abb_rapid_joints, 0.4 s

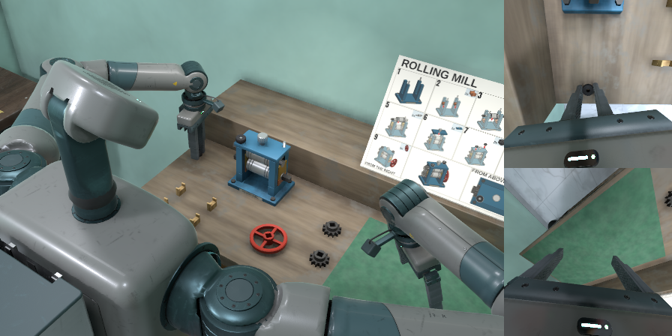R joints 93 70 -95 133 -111 92 -75, 506 -405 118, 25 -23 -94, 67 74 0, 120. L joints 85 43 -97 80 -92 79 -44, 696 337 15, 0 0 -100, -99 -16 0, 26. Torso joints 701. Base. Camera -285 -491 1008, 65 42 -64, 55 -84 1
T_ROB_R: MoveAbsJ [92.8,69.8,-95.3,132.7,-110.8,92.4,-74.5], vmax, fine, tool0;
T_ROB_R: g_MoveTo 120.1;
T_ROB_L: MoveAbsJ [84.8,43.4,-96.6,79.9,-92.2,78.9,-44.0], vmax, fine, tool0;
T_ROB_L: g_MoveTo 26.3;
Set_torso [700.9];
Set_base [0.0,0.0,0.0];

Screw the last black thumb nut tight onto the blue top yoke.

T_ROB_L: MoveAbsJ [88.1,43.8,-97.1,81.0,-90.3,81.0,-43.6], vmax, fine, tool0;
T_ROB_L: g_MoveTo 0.0;
Set_base [-0.1,0.0,0.0];
